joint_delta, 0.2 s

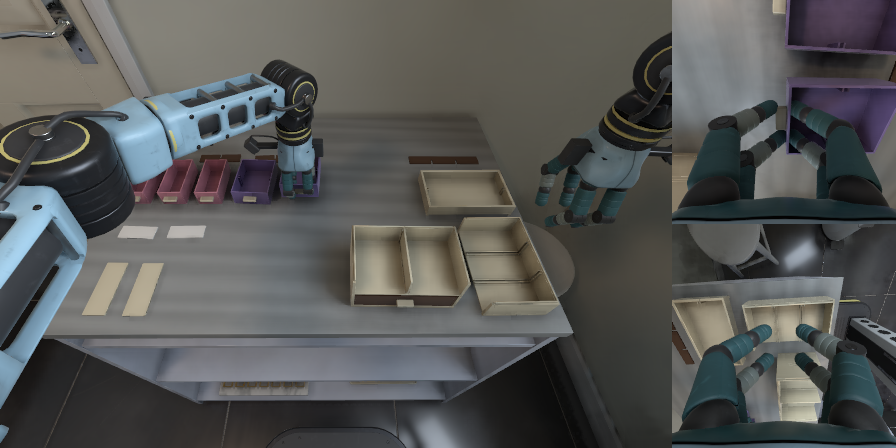R joints 82 73 -71 109 -88 101 38, 435 -338 167, 0 1 -100, -100 4 1, 24, tips 19 -20 131, 19 20 131, -19 20 131, -19 -20 131. L joints 88 10 -100 53 -85 81 42, 587 70 52, 0 0 -100, 100 -1 0, 8, tips 19 10 130, 19 -14 131, -19 -3 129, -19 10 130. Torso joints 634. Base. Head 0 53. Camera 129 -2 536, 60 0 -80, 0 -100 0

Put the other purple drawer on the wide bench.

Rt500499500i500501499m500500500r500500500 L488498494500492485503492t500486493i500525487m500514492r500482491 B500500500
